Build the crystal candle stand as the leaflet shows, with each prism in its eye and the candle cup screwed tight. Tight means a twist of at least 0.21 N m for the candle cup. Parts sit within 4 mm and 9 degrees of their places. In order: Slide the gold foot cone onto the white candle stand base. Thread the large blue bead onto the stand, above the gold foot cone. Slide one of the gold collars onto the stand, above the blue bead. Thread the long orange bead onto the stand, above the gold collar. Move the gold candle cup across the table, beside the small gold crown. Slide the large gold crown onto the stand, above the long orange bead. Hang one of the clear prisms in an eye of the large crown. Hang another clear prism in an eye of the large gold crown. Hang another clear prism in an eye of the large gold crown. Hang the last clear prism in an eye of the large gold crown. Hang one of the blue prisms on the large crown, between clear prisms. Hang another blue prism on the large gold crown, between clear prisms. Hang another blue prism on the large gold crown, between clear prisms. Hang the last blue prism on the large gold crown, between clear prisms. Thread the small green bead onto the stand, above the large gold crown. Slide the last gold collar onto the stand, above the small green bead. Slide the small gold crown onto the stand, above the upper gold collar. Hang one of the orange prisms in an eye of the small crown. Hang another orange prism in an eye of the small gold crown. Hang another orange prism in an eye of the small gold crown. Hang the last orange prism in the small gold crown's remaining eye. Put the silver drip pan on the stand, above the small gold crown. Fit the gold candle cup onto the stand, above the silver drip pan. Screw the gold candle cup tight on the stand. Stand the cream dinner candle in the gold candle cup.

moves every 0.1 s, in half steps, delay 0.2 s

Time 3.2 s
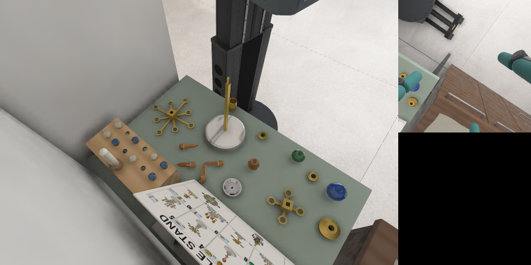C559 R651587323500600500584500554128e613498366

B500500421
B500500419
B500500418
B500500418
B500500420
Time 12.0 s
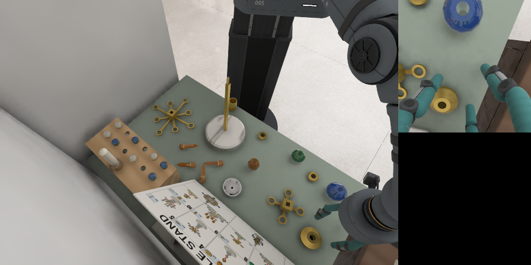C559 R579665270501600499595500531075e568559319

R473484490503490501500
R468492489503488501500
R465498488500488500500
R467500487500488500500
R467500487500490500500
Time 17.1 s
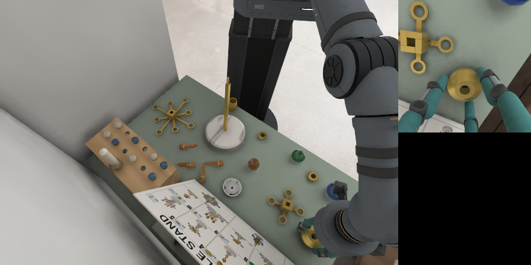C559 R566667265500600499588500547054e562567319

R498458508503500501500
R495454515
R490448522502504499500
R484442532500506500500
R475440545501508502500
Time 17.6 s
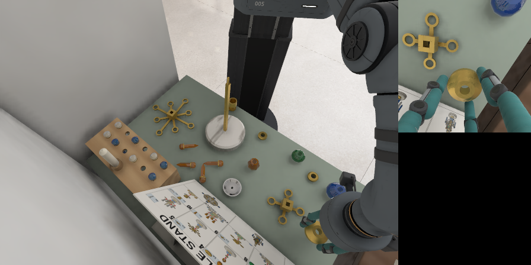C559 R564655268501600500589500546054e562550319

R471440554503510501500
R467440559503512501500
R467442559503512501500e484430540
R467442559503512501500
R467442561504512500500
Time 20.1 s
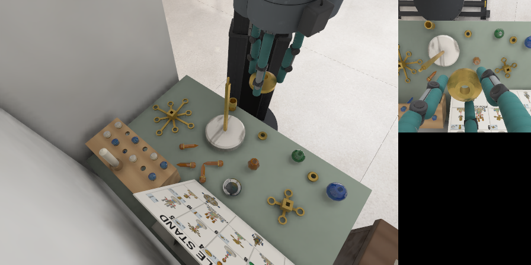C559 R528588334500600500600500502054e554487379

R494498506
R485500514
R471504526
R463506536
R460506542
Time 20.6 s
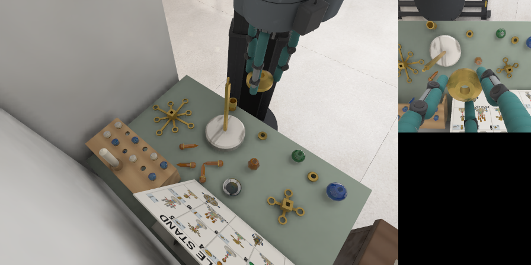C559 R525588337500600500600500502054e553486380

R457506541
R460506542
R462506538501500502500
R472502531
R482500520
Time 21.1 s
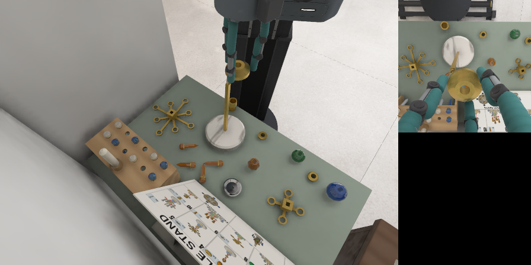C559 R514590348500600500600500502054e550486383

R490500511
hold
hold
hold
R502506499
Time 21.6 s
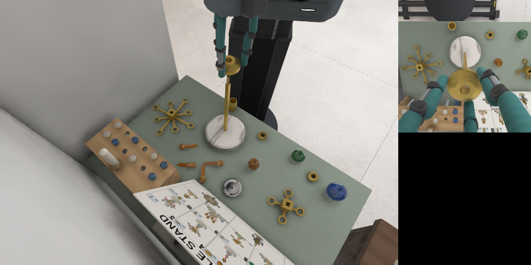C559 R511590350500600500600500502054e549486384

R501516502
R501522502
R501522502
R503520501
R503518501
R503516501
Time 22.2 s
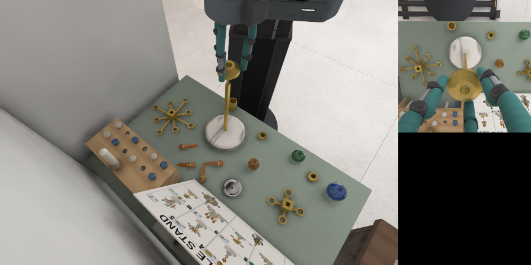C559 R512595351500600500600500502054e547486382

R500514500
R500512500
R500512500
R500512500e500506493
R500512500
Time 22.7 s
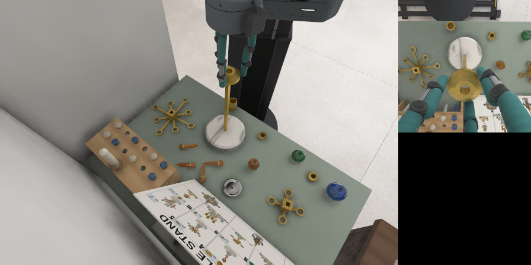C559 R512600351500600500600500502054e545487380

R500510500
R500510500
R498510501
R498510501
hold
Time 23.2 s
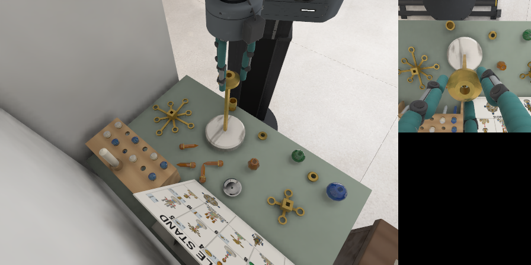C559 R512603351500600500600500502054e544488378

hold
hold
R502502499
R502504499
R501506502
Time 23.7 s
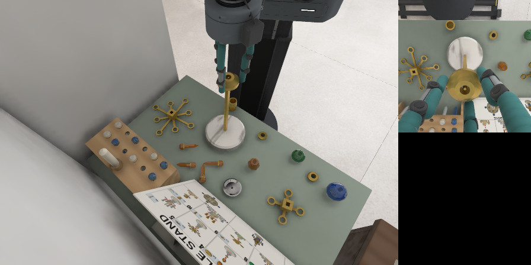C559 R512604351500600500600500502054e543488377

R501508502
R500508500
R500506500
R500506500
R500508500
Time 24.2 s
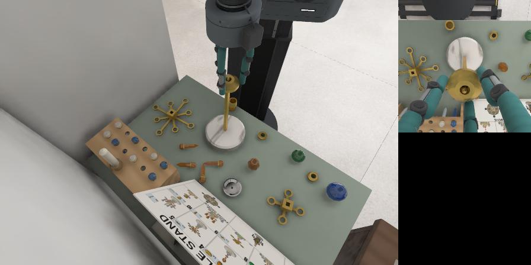C559 R512607351500600500600500502054e542489376

R500508500
R500506500
R500506500
R501508502
R501506502
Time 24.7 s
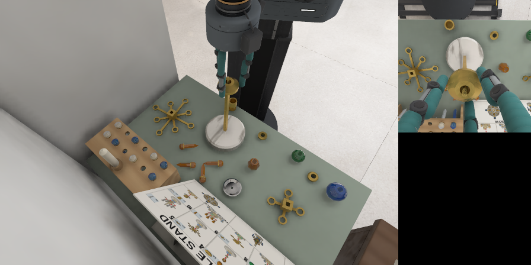C559 R512609351500600500600500502054e540489375

R500504500
hold
R500502500
hold
hold
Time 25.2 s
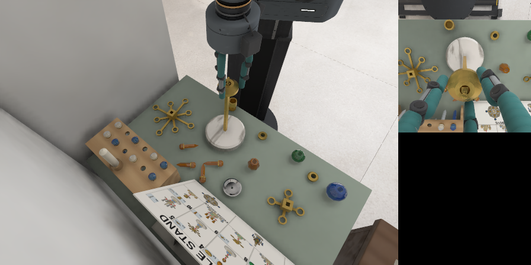C559 R512610351500600500600500502054e540490374

R500502500
R500508500
R500512500
R500514500
R500516500
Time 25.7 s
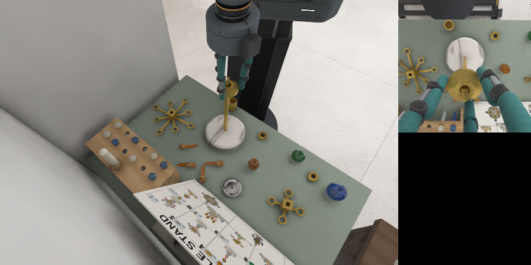C559 R512612351500600500600500502054e538490373

R500516500e496512493
R500516500e499512494
R500514500
R500514500
R500516500
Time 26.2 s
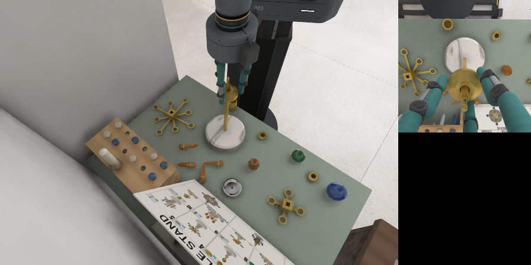C559 R512617351500600500600500502054e536493371

R501516502
R501516502
R500516500
R500516500
R500516500
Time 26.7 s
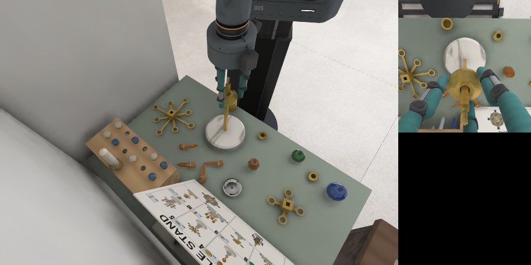C559 R512621351500600500600500502054e533495368

R500516500
R500516500
R500516500
R500516500
R500514500
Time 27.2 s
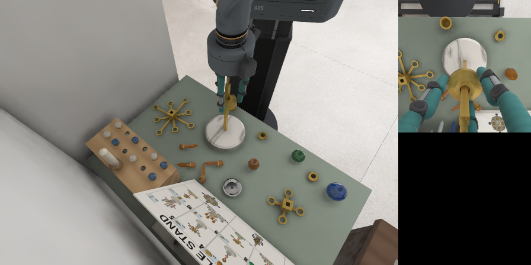C559 R512626351500600500600500502054e530498366

R500514500
R501516502
R500516500
R502516499
R502514499
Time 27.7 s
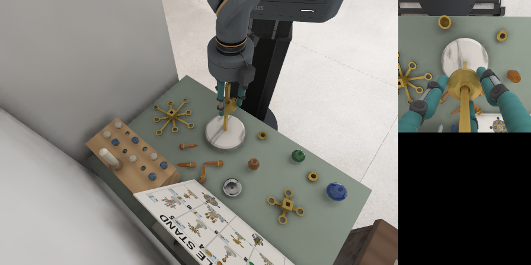C559 R512631351500600500600500502054e527501363

R500510500
Re500506500
hold
hold
R500500500
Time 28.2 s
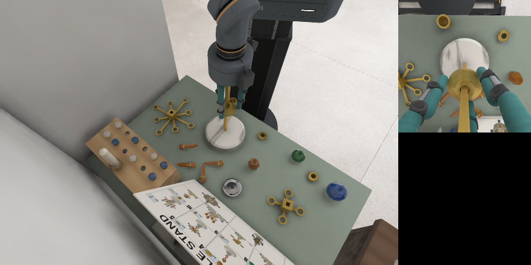C559 R512633351500600500600500502054e526503362

R500502500500500500533
hold
hold
hold
hold
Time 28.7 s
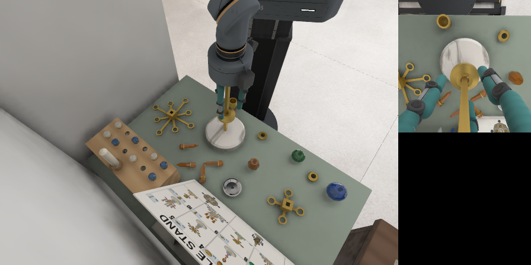C559 R512633351500600500600500502066e526503362

hold
hold
hold
R500498500
R500488500
R500478500
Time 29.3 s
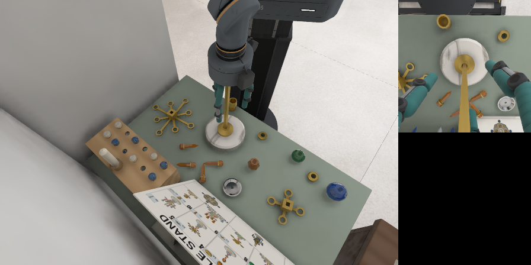C559 R512633351500600500600500502088e526503362

R500464500
R500454500
R500450500
R501448502
R501448502
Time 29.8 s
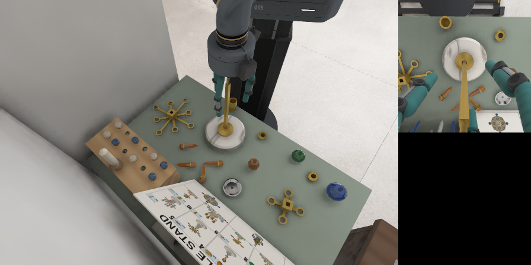C559 R512623351500600500600500502088e533496367

R500448500
R500450500
R500450500
R500448500
R500448500
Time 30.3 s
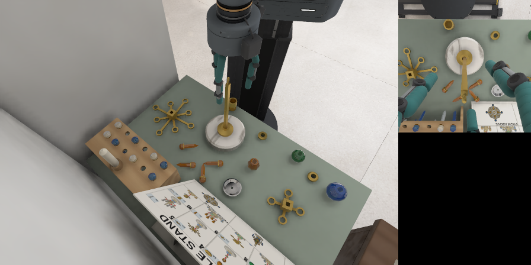C559 R512609351500600500600500502087e541490375

R500448500
R500450500
R500460500
R500472500
R498486501
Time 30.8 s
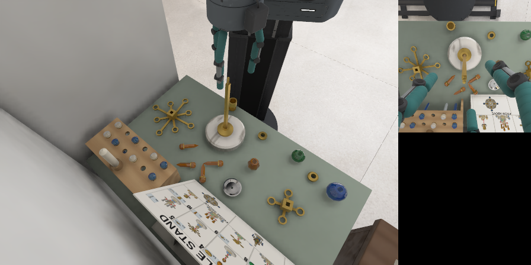C559 R512596351500600500600500502087e549487382

hold
hold
hold
R509500492500502500500
R520500483500504500500
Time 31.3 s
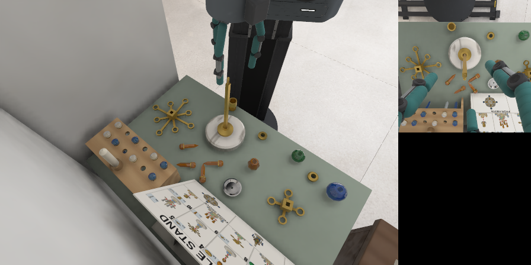C559 R512594351500600500600500502088e549486382

R537500471500506500500
R551500461500508500500
R565502453500510500500
R575506446499512498500
R576514444497512499500
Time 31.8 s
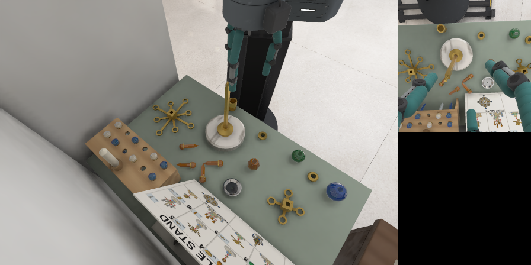C559 R523594343500600501600500495088e554487380

R574524445498512501500
R572534448500512500500
R568544453499512498500
R563552454497512499500
R563554454497512499500
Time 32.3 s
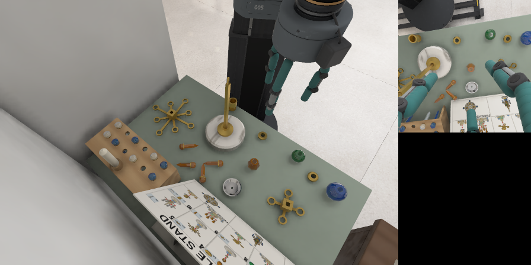C559 R543601328500600501599501483087e560490370

R564554455497512499500
R564554455497512499500e532538456
R564556455497512499500
R562556456497512499500
R561558455497512499500
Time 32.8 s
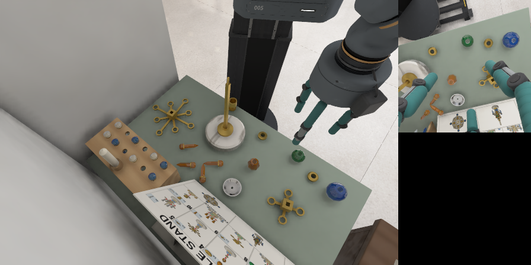C559 R560616316500600501596501472088e567500356

R561558455497512499500
R564556455497512499500
R564554455497510499500
R563556454497510499500
R560556456496512498500
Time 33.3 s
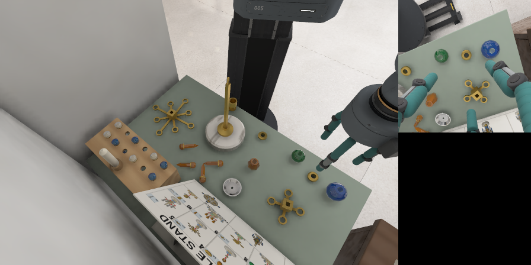C559 R578632305499600501592501462087e577514343

R549558462496510498500
R538560470497508499500
R521556481
R507552489
R499540494
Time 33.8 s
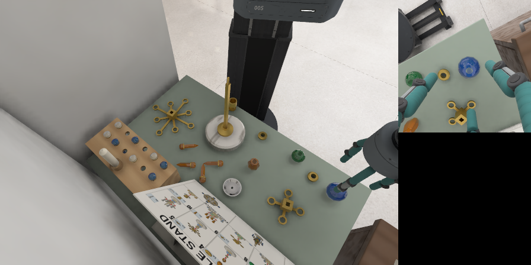C559 R590647296499600501589501454087e585530335

R498528497
R499514498
hold
hold
R498500501
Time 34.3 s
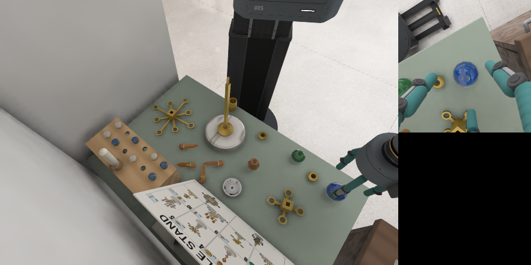C559 R590654295500600500589500454087e585535333

hold
R500508500
R501514497
R501520497
R501522497
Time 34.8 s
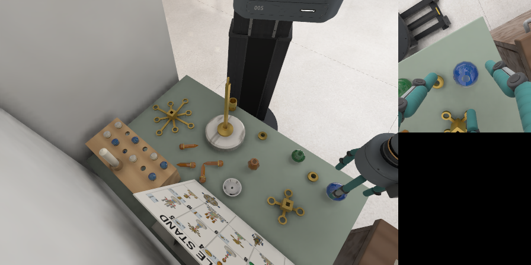C559 R590655295500600500589500454088e585536332

R501524497
R501524497499500498500
R500522500
R500520500
R500520500
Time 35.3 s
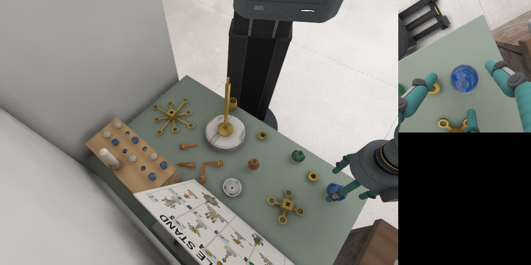C559 R590662295500600500589500454087e585541330

R499520498
R499520498
R500520500
R501518502
R501516502
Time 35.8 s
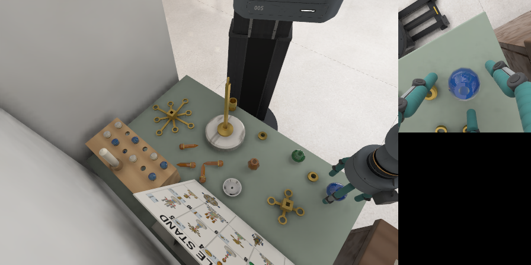C559 R590667295500600500589500454087e585545329

R502510499
hold
hold
hold
R498498501500500500460
hold
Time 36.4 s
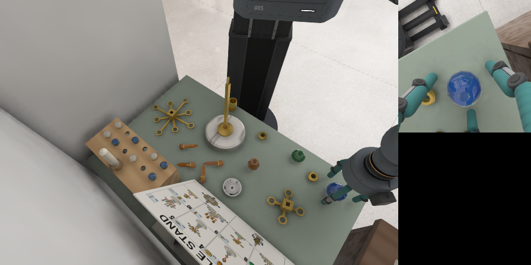C559 R590669295500600500589500454087e585547329

hold
hold
hold
hold
hold
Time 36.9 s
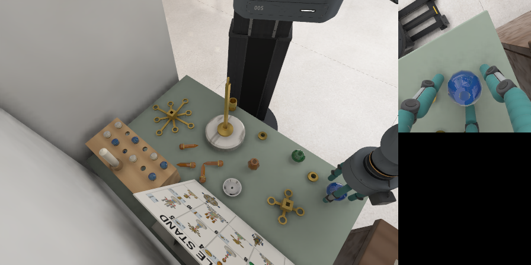C559 R590669295500600500589500454059e585547329

hold
hold
R500500500501500502493
R500494500
R499484503500500500500
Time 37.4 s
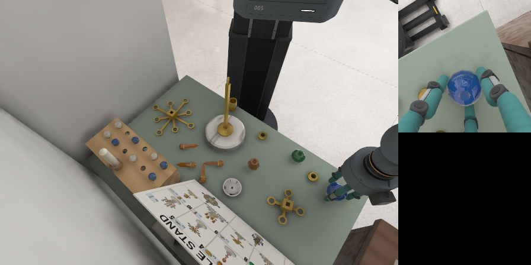C559 R590669295500600500589500454053e585547329

R499468503
R498454504
R497444502
R493442504e498456520
R487440510503498501500
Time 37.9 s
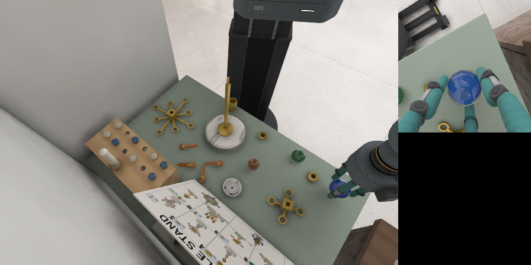C559 R590660295500600499589500454053e585539331

R481434516500496500500
R469432523500494500500
R457432533503490501500
R446434539503488501500
R440434540501488502500
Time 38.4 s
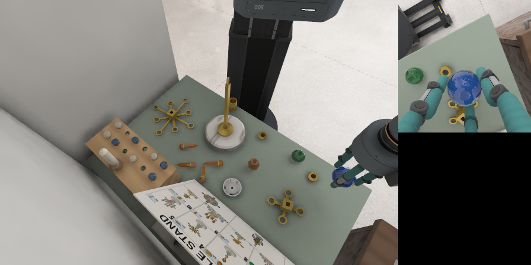C559 R583642301500600499591499459053e581523338

R438432541503488501500
R438432544503488501500
R438432544503488501500
R439434543503488501500
R441432542503488501500
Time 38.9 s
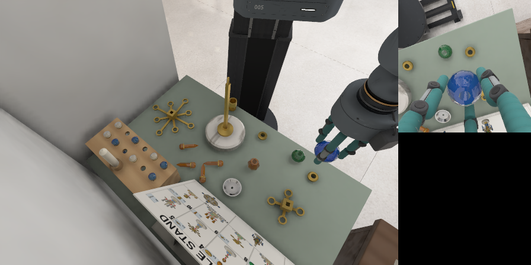C559 R567624312500600499595500470053e571505350

R441434542503488501500
R440434540503488501500
R438434541503488501500
R438432541500486500500
R439432543500486500500
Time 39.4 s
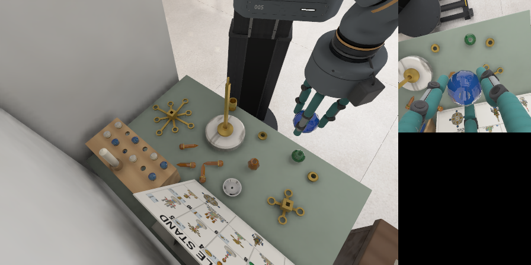C559 R551606323500600499598500481053e563493365

R439438545503488501500
R438446544503490501500
R437458542503490501500
R438470544503490501500
R439482543503492501500
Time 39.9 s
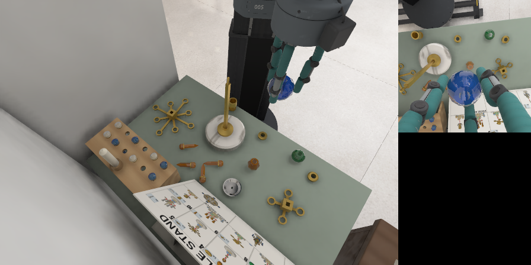C559 R535591334500600499600500492053e559487379

R443492541503494501500
R444498540500494500500
R444500540500494500500
R449502539501494502500
R455506534
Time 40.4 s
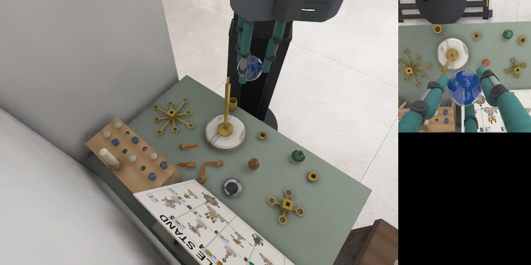C559 R519589345501600499600499499053e554486384

R468510524503498501500
R484514512
R495516503500498500500
R500516500e500506493
R500510500
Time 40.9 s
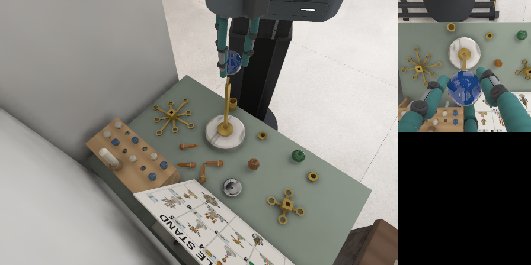C559 R512592351500600500600500501053e549486383

R503504501
hold
hold
hold
R500504500
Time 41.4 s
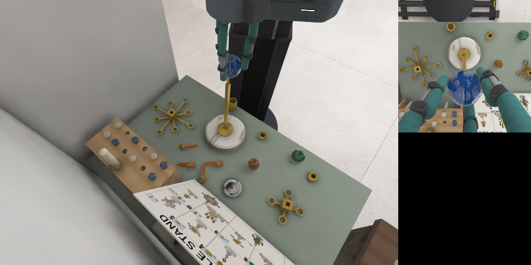C559 R512594351500600500600500502053e549486382

R498512501
R498516501
R500514500
R500512500
R500512500501500502500
R500512500
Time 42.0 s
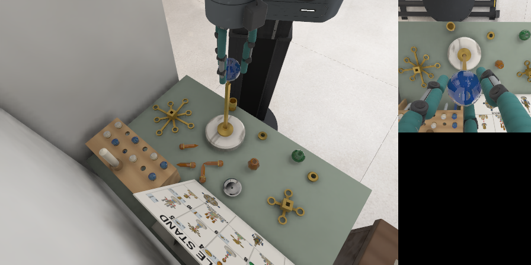C559 R512597351500600500600500501053e547487380

R500512500
R500510500
R501510502
R501510502
R500512500
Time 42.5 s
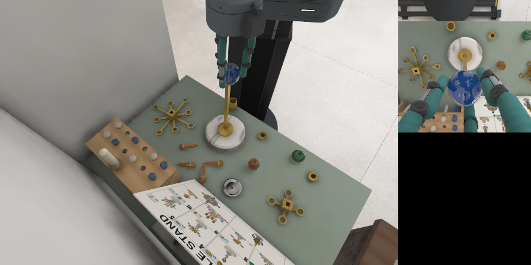C559 R512601351500600500600500501053e546488379

R499512498
R500510500
R501510502
R501510502
R500510500
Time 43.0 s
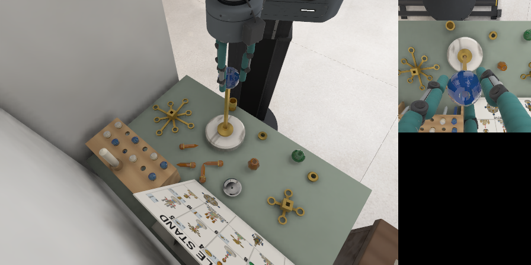C559 R512604351500600500600500501053e544488377

R500510500
R500512500
R500512500
R500510500
R498510501
